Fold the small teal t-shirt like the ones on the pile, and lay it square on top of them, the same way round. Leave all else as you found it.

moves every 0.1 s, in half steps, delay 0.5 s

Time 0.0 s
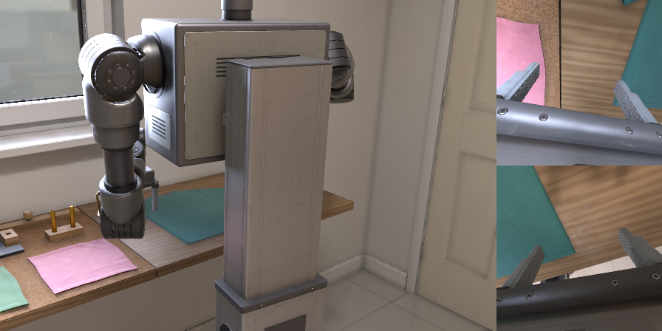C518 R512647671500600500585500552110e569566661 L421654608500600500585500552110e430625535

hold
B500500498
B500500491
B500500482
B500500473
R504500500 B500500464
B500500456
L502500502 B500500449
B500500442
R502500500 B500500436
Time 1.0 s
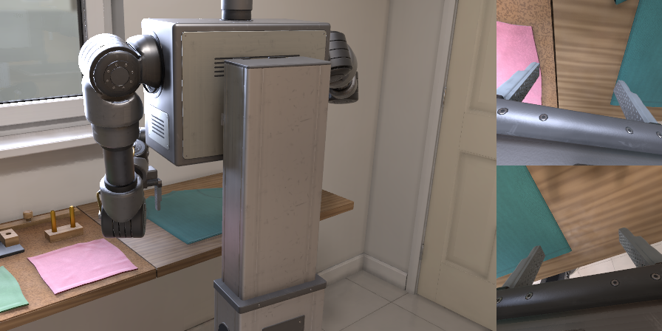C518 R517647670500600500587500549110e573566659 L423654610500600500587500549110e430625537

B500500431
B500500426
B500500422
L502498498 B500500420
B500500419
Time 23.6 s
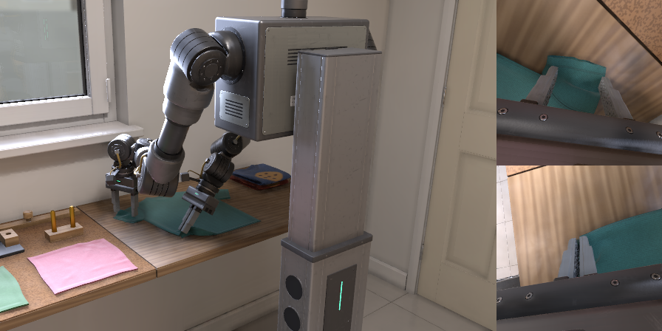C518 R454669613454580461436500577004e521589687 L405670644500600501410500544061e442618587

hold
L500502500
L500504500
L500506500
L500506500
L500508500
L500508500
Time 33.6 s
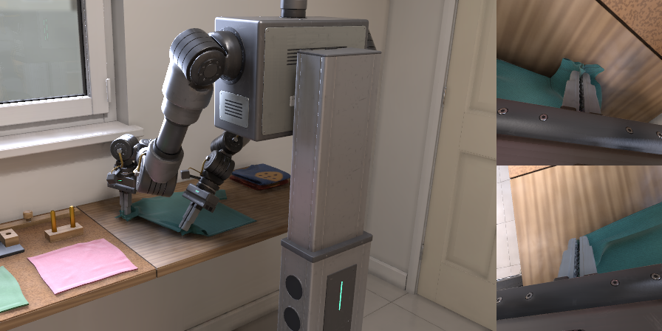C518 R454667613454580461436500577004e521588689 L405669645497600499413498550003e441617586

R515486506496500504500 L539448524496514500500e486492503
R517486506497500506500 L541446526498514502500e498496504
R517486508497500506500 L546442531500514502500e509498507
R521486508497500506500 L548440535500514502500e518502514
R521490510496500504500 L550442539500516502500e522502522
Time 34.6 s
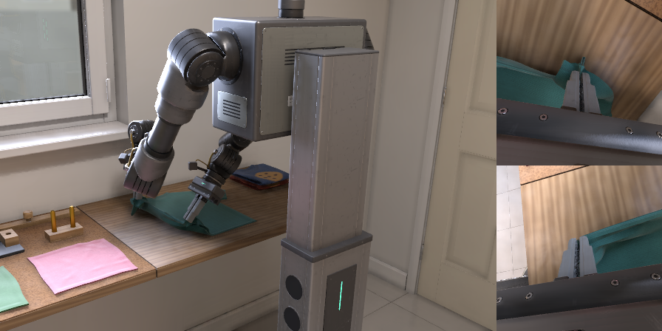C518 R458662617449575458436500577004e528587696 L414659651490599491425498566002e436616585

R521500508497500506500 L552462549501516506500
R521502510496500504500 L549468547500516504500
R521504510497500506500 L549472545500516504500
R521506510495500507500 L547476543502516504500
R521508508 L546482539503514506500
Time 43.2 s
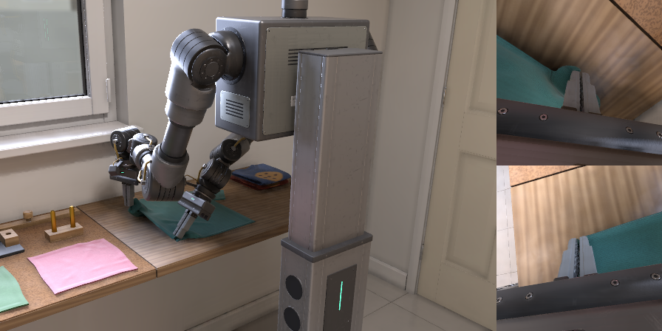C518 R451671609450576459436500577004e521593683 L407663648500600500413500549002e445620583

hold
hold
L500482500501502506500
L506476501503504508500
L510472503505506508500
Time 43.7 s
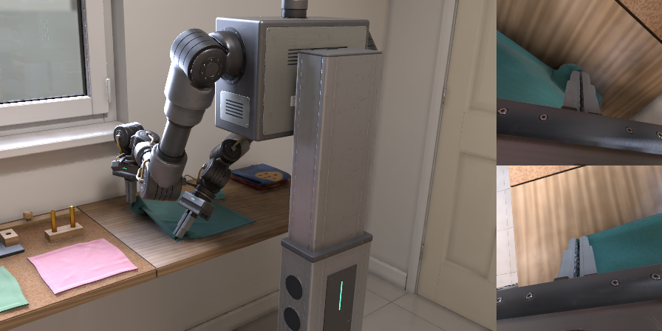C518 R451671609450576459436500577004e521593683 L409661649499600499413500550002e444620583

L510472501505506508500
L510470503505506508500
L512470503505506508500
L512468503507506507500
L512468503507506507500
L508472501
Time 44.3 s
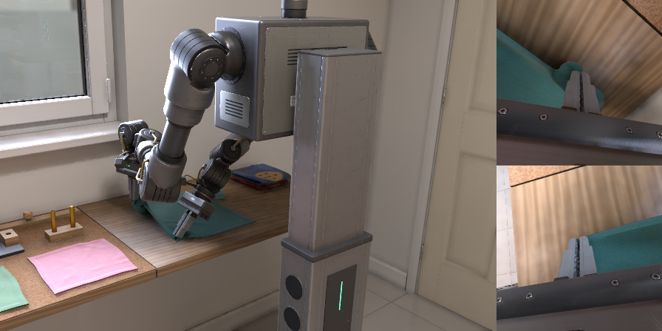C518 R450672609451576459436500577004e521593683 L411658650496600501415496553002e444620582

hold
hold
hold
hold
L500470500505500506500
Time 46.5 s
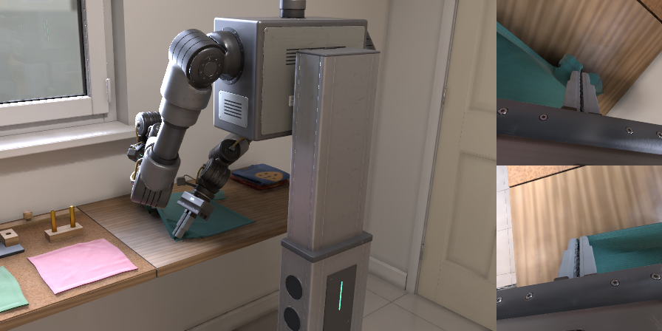C518 R450672609451576458436500577004e521593683 L418650653485598510420482557002e440621576

L484488480504506498500
L482492478504506498500
L481496476504506498500
L481498474504506498500
L481498472502506498500
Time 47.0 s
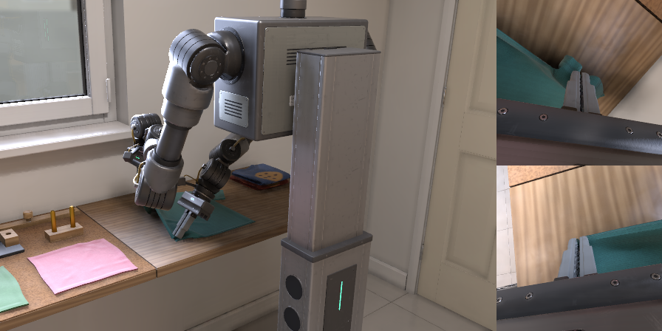C518 R450672609451576459436500577004e521593683 L416651650488599512421483559002e443622575

L481500472502506498500
L479500472502506498500
L479500472500504498500
R499498492 L479496472500502498500
R495496488500500502500e492496497 L479492472
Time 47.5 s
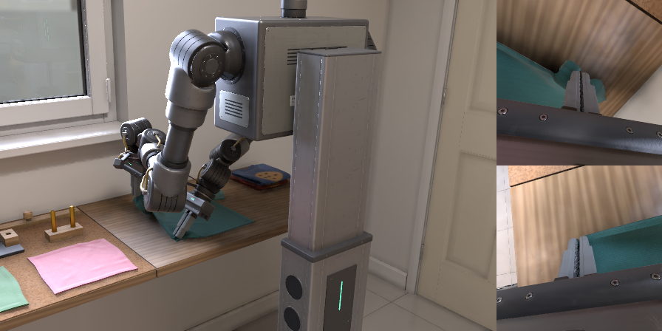C518 R450672609451576458436500577004e521593683 L413655646493599515424485563002e448624573

R493496487 L479490472498500502500e503502492
R495496487498500502500 L479490472e501502490
R496496484 L479490474e497500488
R497498486498500502500 L481490474e489502487
R493496487 L481488474e488500485
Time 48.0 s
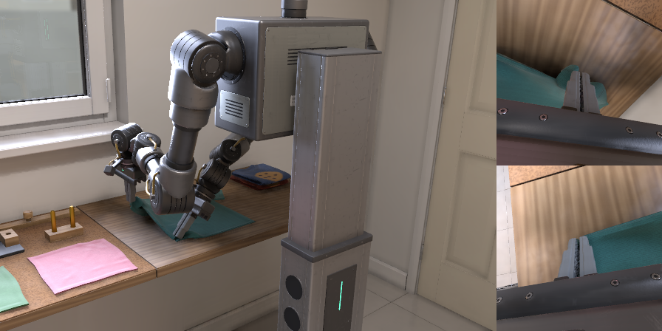C518 R450672608451576458436500577004e521593683 L410658642498599517426487566002e453625573

R493498487498500502500 L479488472e486500485
R492498485 L479488472e486500485
R494500485498500502500 L479488470e488502485
R494498485 L479488470e488500485
R496496484500500502500 L479488470e488500485
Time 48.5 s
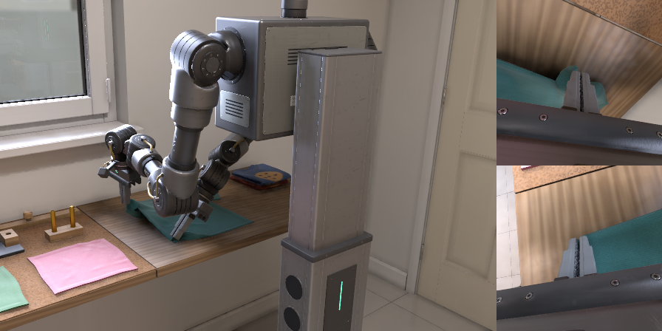C518 R449671606449575457436500577004e520593681 L407658638497599516426487566002e455626572

R496496484500500502500 L477488470e486500485
R496496484498500502500 L479488472e487500487
R494496485498500502500 L479488474e489500487
R495496487498500502500 L479488474e489500487
R497496486498500502500 L479488474e489500487
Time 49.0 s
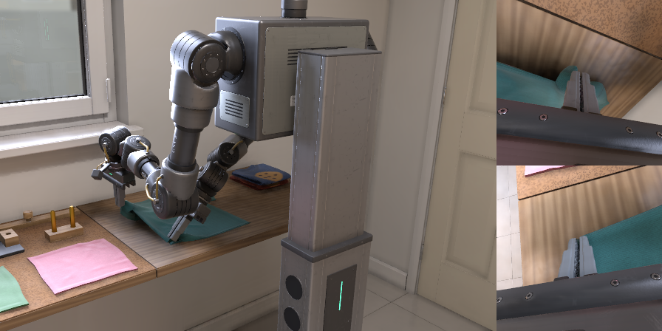C518 R447671603448573456436500577004e519594679 L403658633498599516426487566002e455626571

R497498486 L479488472e488500485
R495498487500500502500 L481488472e488500485
R495498487500500502500 L481488472e488500485
R494496485498500502500 L479490472e489500487
R494496485498500502500 L479490472e489500487
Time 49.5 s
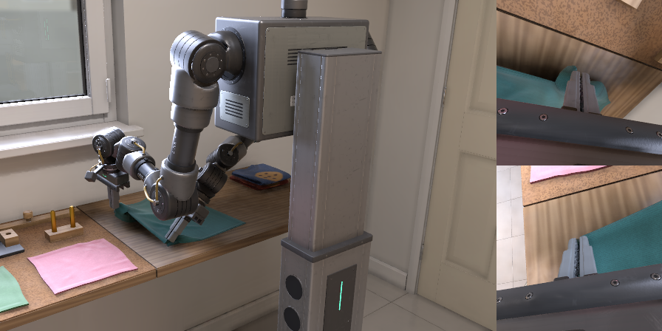C518 R446670600447572455436500577004e518595677 L400658629498599516426487566002e454626570

R494498485498500502500 L479488472e489500487
R496500484 L479488472e489500487
R499500488500500502500 L484488478e489500487
R499498494 Le489498489
Le489498489
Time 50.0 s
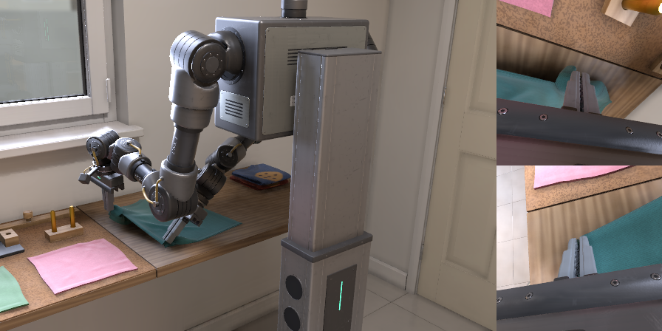C518 R444670597446571454436500577004e518596676 L397658625498599516426487566002e454626568

hold
hold
hold
hold
R499500494
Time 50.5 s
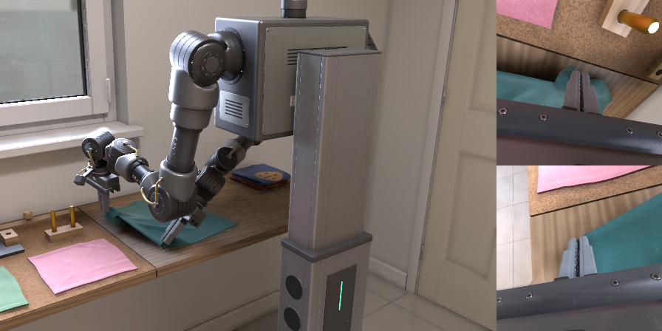C518 R443670595445570454436499577004e517597674 L395658622498599516426487566002e454626568

R497500492
hold
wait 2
R497498494 L488488483
R495498490 L484488478
R493498489 L479488476
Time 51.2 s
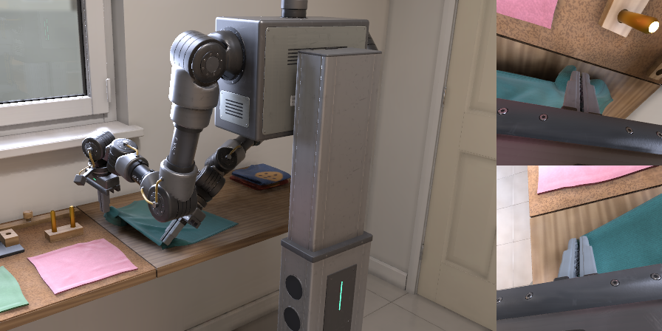C518 R443670594445569454436500577004e517597673 L395658622498599516426487566002e454626568

R493500489 L480488478
R493500491 L480486478
R493500491 L482484478
R493498491 L482484478
R491498491 L481486476
R491498491 L481486476
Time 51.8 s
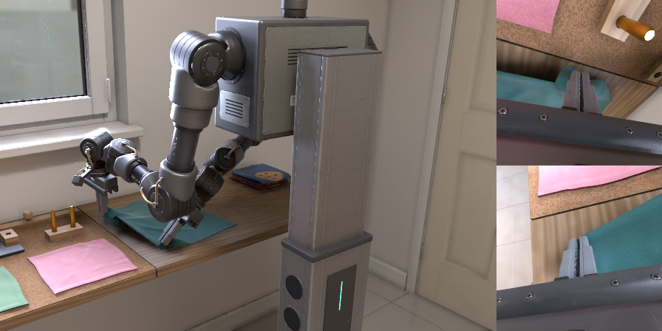C518 R442670593445569454436500577004e516597672 L393658620498599516426487566002e454626568

R491498491 L479486476
R493498491 L480488478
R493500491 L482488478
R493500489 L482486478
R493500489 L482484478
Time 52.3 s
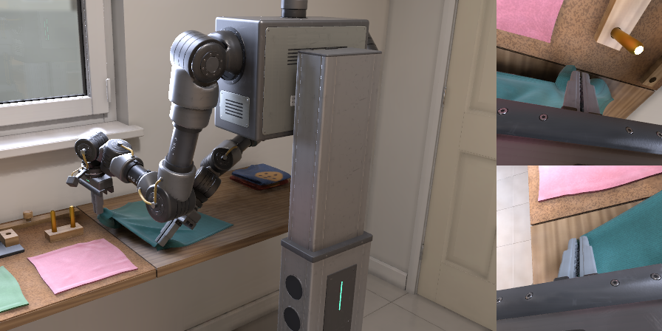C518 R440670592445569454436500577004e515597670 L391658618498599516426487566002e453626567

L486484481
hold
R500498498
hold
hold
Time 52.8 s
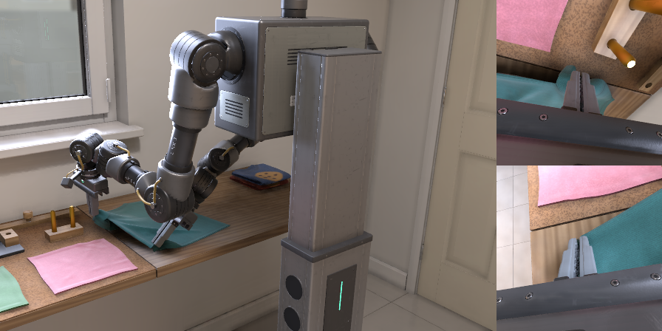C518 R438670590445570454436500577004e513597667 L388658614498599516426487566002e452626567

R500500496 L486486485
R497498494 L484486482
R497498492 L482486480
R497500494 L484486482
R497500494 L484486482
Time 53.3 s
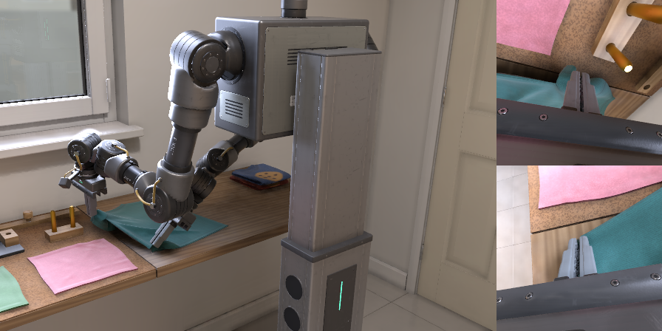C518 R437669589445570454436500577004e513597667 L388657613498599516426488566002e451626567

R497500494 L484486480
R495498492 L482486480
L482486482
hold
R500500496
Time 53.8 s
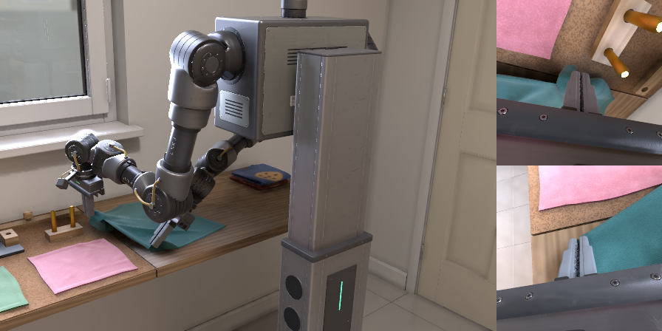C518 R436669589445570454436500577004e512597666 L386657612498599516426488566002e451626566

hold
hold
hold
L486486485
R500498496 L484484484
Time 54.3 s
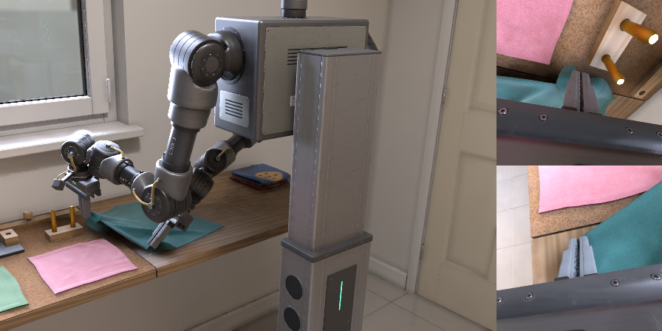C518 R435669588445570454436500577004e512597665 L384658610498599516426488566002e450626566

L484484482
R498500496 L484482482
L484480480
R499500494 L482480480
L482480478
R499500494 L480480478
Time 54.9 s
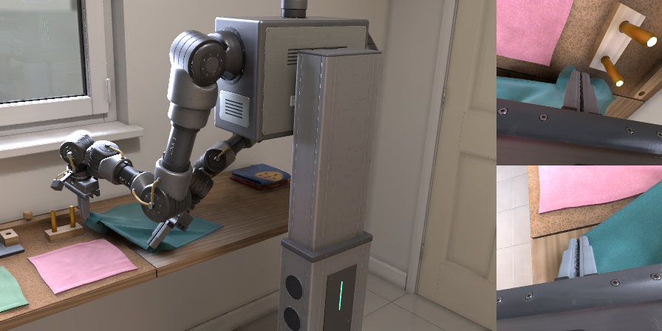C518 R435669588445569454436500577004e512597664 L384658609498599516426488567002e450626567

hold
L482478482
hold
hold
hold
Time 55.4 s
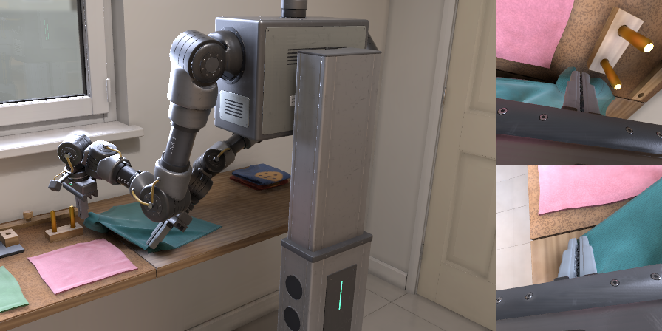C518 R434670588445569454436500577004e511597664 L383658608499599516426488567002e449625567

hold
R501500494
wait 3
L489478487
L493478493
L498478496
L498480498
L500480498
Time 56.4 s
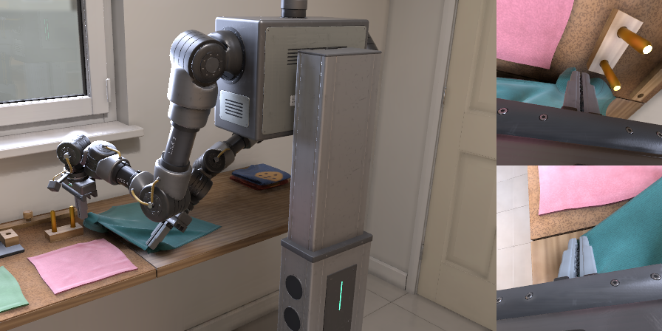C518 R434670587445569454436500577004e511597663 L382658608499599516426488567002e449625567

L502480500
R502498498 L504480502
L505482506
L505482508
L505484508
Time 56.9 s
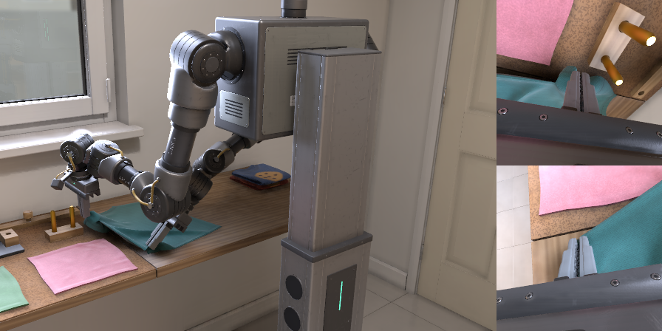C518 R434670587445570454436500577004e511597663 L384657610498599516426488566002e450625566

L507484507
L509486507
hold
hold
hold
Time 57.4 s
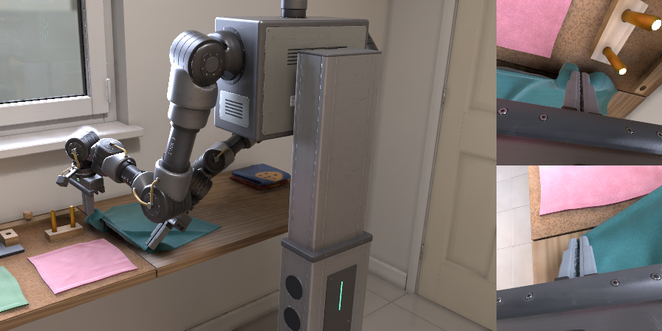C518 R434670587445570454436500577004e511597663 L386656612497599516426487566002e450626566

L502490502
L505488508
L507486509
L509486507
L509488507
L509488509
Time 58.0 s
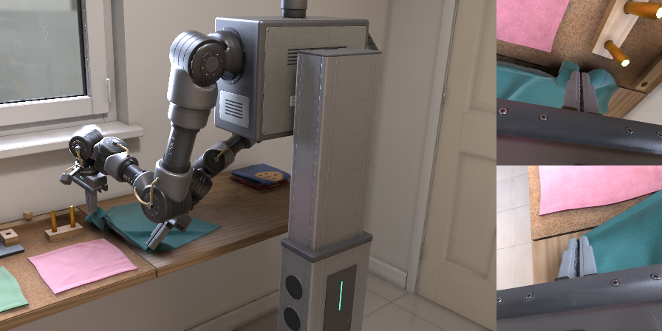C518 R434670587445570454436499577004e511597663 L388655614497599516426487566002e450626566

L509486509
L509486507
L506488503
hold
L502490500
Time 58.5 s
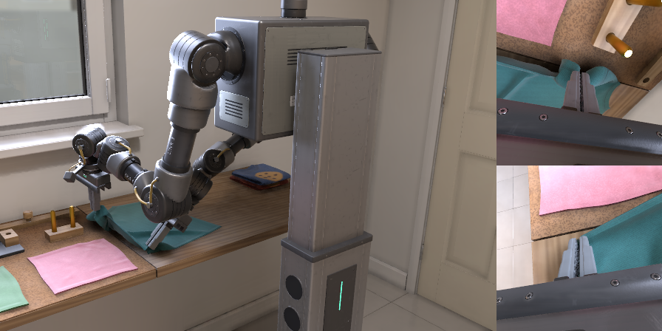C518 R434670587445570454436499577004e511597663 L390654616497599515426487566002e450626566

hold
hold
L502488500
L504484502e498500498
L504484502e498500498
L504484500e498500498
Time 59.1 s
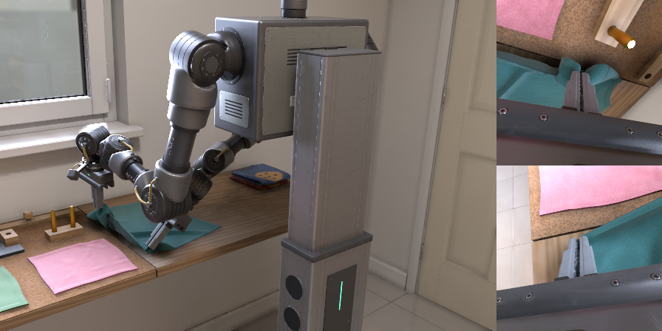C518 R434670587445570454436499577004e511597663 L391653618496599515426487566002e450626566

L504482500e498500496
L504480500e496500496
L504480500e496498498
L504480502e496498500
Le498498500
Le498500500
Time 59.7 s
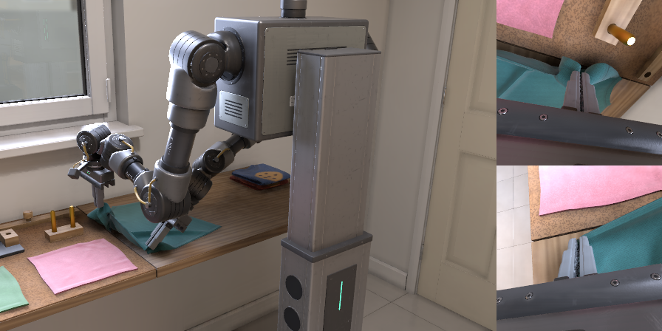C518 R434670587445570454436500577004e511597663 L392653618496599515426487566002e450626565

Le498500498
Le498500498
Le498500498
Le498500498
Le498500498
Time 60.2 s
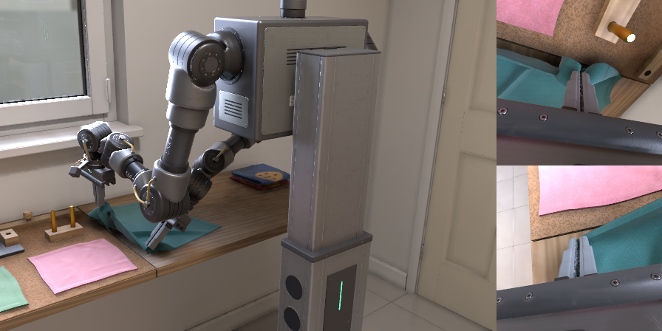C518 R434670587445570454436500577004e511597663 L392652619496599515426487566002e449626565

Le498500498
Le498500498
L500482496e498500498
L497480494e496498498
L495480492e494498499
L493478491e492498499
L493476489e492498497
L493474489e490498497
L493472489e490498497
L491472489e490498497
L493472491e490498497
L495472492e492498497
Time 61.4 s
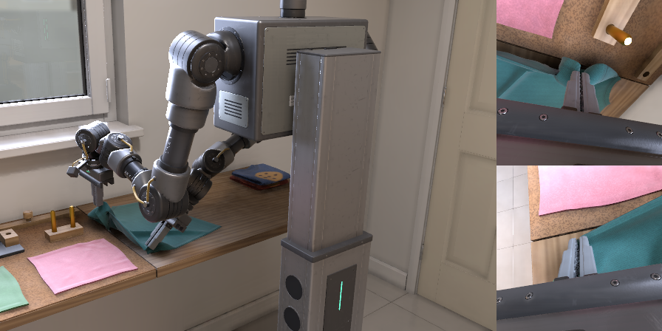C518 R434670587445570454436500577004e511597663 L391651618497599515426487566002e449625565

Le492498497
hold
hold
L495474490
L493476487
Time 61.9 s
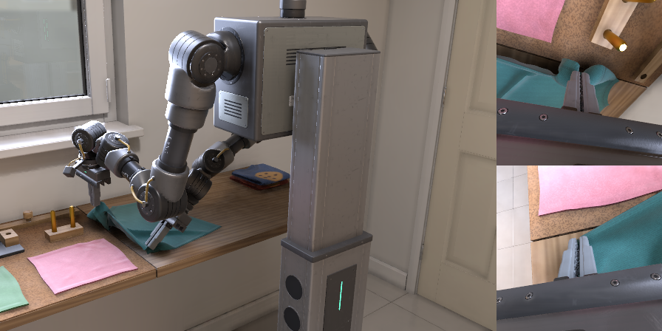C518 R434670587445570454436500577004e511597663 L390651617497599515426488566002e448625565

L490476483
L490478483
L488480483
L488482483
L486480481
L486480481
hold
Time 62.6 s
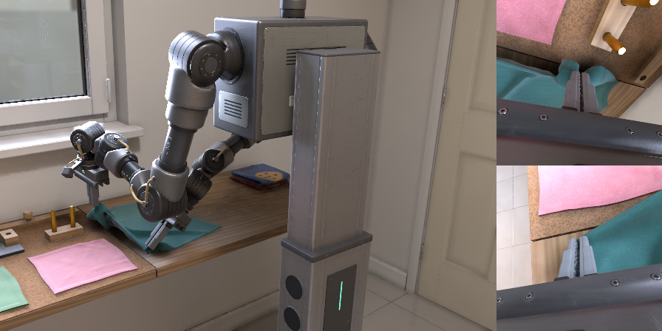C518 R434670587445570454436500577004e511597663 L389651616497599515426488567002e448625565

hold
hold
L490478485
L488480479
L486482479
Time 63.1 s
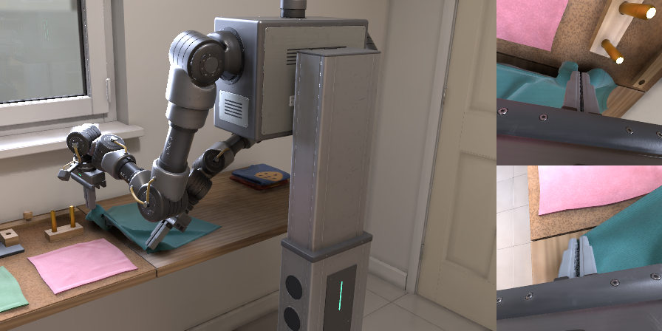C518 R434670587445570454436500577004e511597663 L387653614498599515426488567002e448625566

L484482480
L482480480
L482482478
L481482476
L481482476
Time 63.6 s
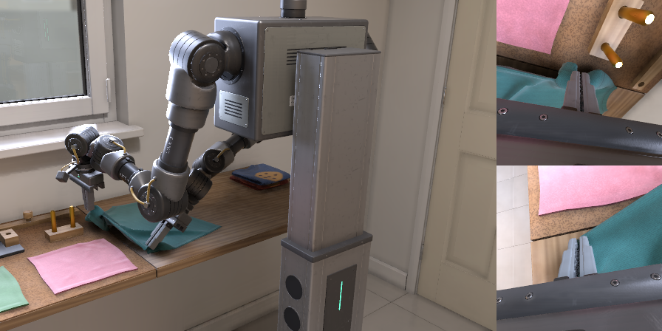C518 R434670587445570454436500577004e511597663 L386653612498599516426488567002e448625565

L484480480
hold
hold
R500500500 L491478491
R498500504 L496478498
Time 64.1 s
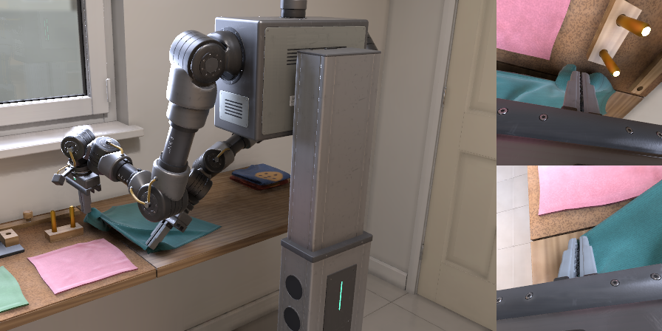C518 R434670587445570454436500577004e511597663 L384655611499599516426488567002e448625566

R497500506 L498480504
R497498506 L499482508
R497498506 L501484510
R495498507 L501488510
R495498507 L501488512
R495498509 L500490516
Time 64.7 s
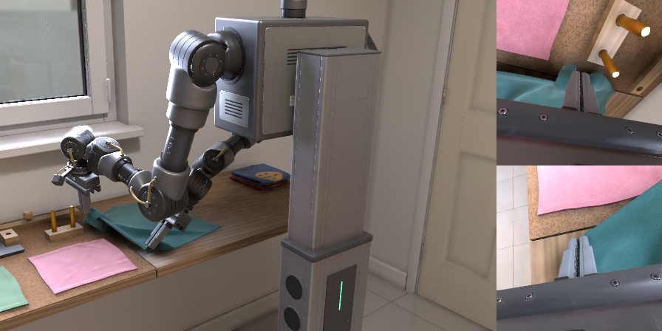C518 R434670588445570454436500577004e511597664 L384655611498599516426488567002e448625566

R495500509e494492503 L500492518
R493500509 L498494522
R493498507 L498496522
R495498509 L498498520
R495498509 L498498520
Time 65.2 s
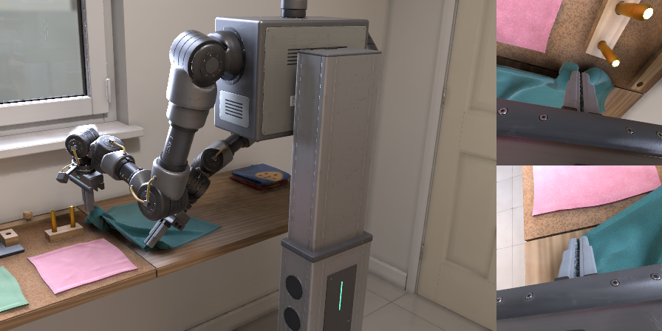C518 R432670590445570454436500577004e511596664 L385654615497599516426487566002e448625567

R495498511 L498498522
R495498511 L497500525
R495498511 L497500525
R495498509 L495500527
R495498509 L493500527
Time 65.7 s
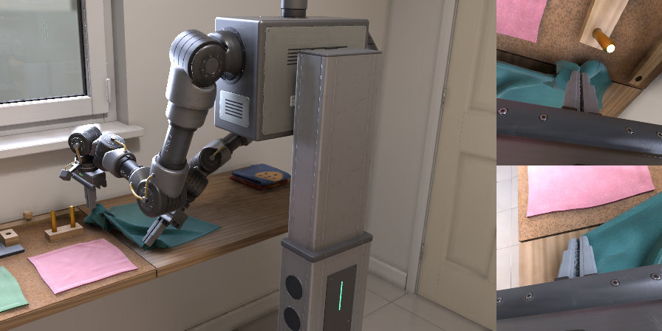C518 R431670592445570454436500577004e510595665 L385655621497599515426487566002e446624570

R495500509 L489500527
R495500509 L489498525
L492494519
R500498502
hold
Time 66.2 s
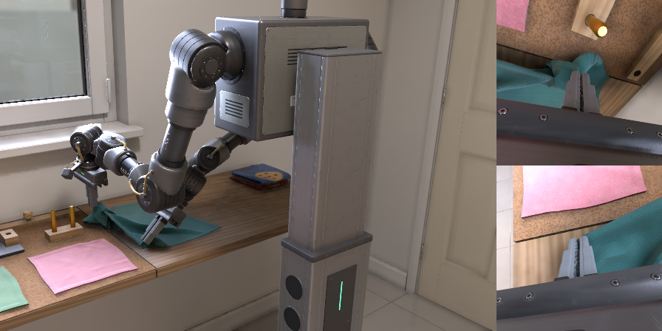C518 R429670595445570454436499577004e510594665 L385656627497599515426488566002e445622574

hold
hold
hold
hold
R500500504
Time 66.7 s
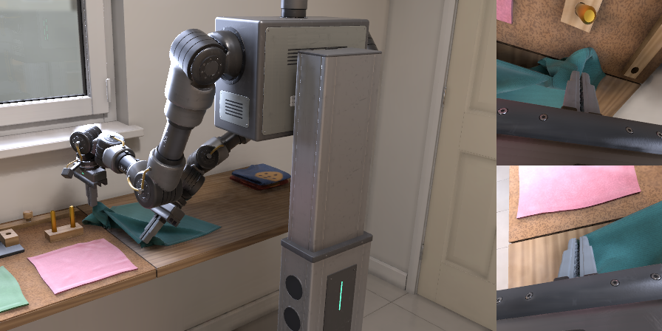C518 R428670596445570454436499577004e509594666 L383657631497599514426489567002e443621578

R501500506
hold
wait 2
R498498504 L493490511
R495500507 L491490513
R493500509 L490490515
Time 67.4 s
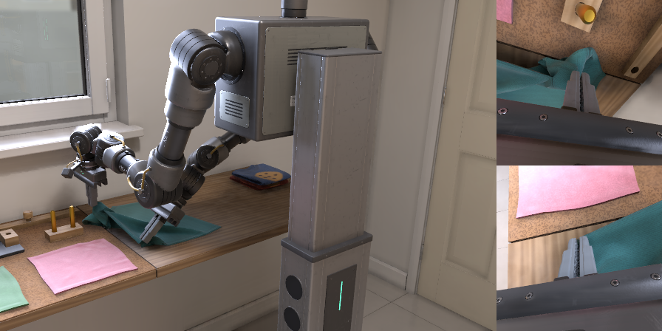C518 R428670597445570454436499577004e510594666 L383657631497599514426489567002e443621578

R495500509 L488490517
R495498511 L488490517
R493498513 L488488517
R493498513 L488488517
R493500511 L486486520
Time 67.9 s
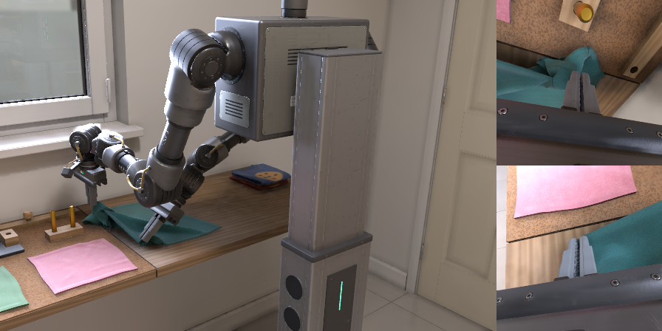C518 R427670598445570454436499577004e509593666 L383657632498599514426489567002e443621578

hold
L490484515
hold
hold
hold
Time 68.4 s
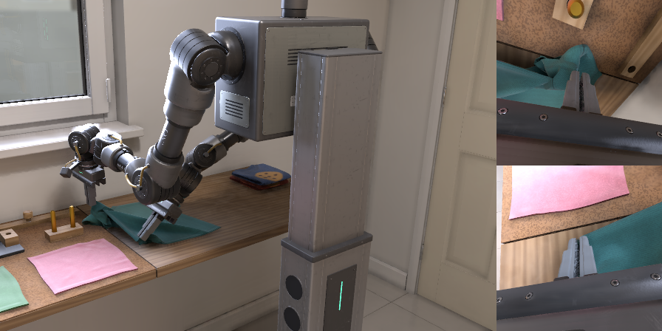C518 R426669600445570454436499577004e509593666 L381658633498599513426490567003e441620580

R498500504 L490486515
R495500509 L486486518
R491500511 L484486520
R491500511 L484486522
R491500511 L484484522
R491500511 L484484520
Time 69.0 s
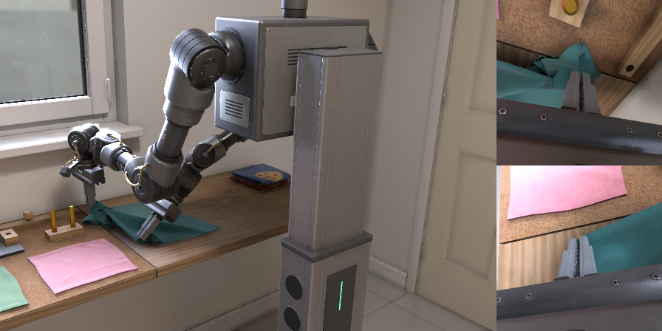C518 R425670600445570454436499577004e509593666 L381658634498599513426490567003e441619581

R491500511 L484484518
R491498511 L484484518
hold
L489484513
hold
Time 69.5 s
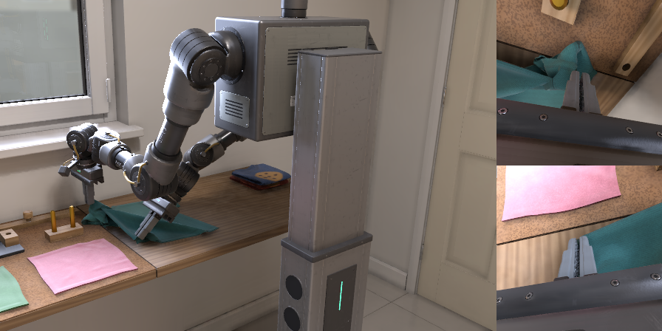C518 R423670603445570454436499577004e508592666 L379658636498599513426490567003e440618583

hold
hold
hold
hold
hold
hold
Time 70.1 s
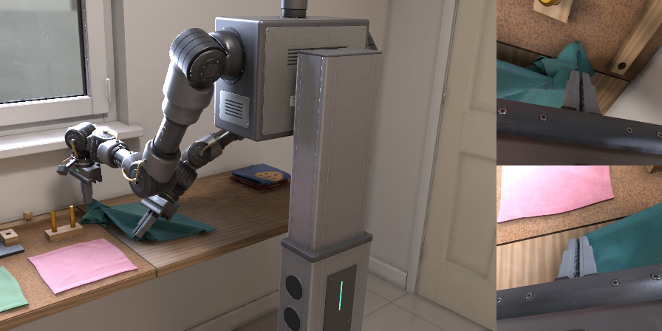C518 R422670604445570454436499577004e507591666 L378658638498599513426490567003e438617585

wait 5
R499500508 L490484515
R497500512 L486484520
R496500517 L484484522
R496500517 L482484522
R496500517 L482482520
R498500514e497492506 L482482518
R498498514 L482482518
R498496514 L482482516
L485482514
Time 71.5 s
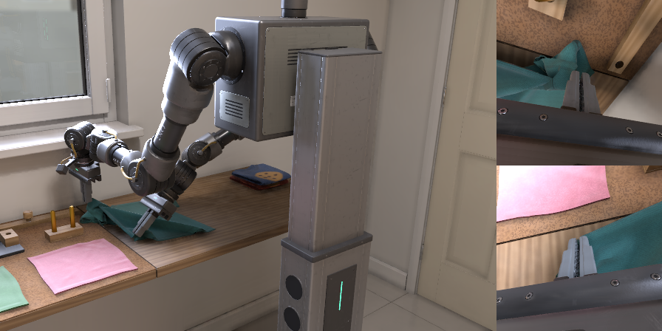C518 R421670606445570454436499577004e507591666 L376658639498599513426490567003e438616586

hold
L491482511
hold
hold
R499500508 L487482513
